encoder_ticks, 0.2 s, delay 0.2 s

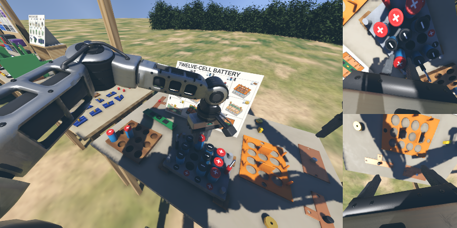R joints 128 79 -121 107 -82 94 -71, 380 -400 182, 0 0 -100, 99 12 0, 110. L joints 99 7 -105 89 99 -76 107, 410 -37 100, 0 0 -100, -45 89 0, 32. Torso joints 428. Base. Head 12 41. Camera 123 17 460, 74 16 -65, 21 -98 0
3500,2947,673,3267,1118,3116,1245,110,3171,2123,857,3065,3176,1178,3267,32,428,0,0,2048,2183,2512

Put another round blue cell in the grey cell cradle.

3500,2948,673,3268,1118,3116,1245,110,3156,2120,848,3060,3162,1189,3267,21,428,0,0,2048,2183,2512
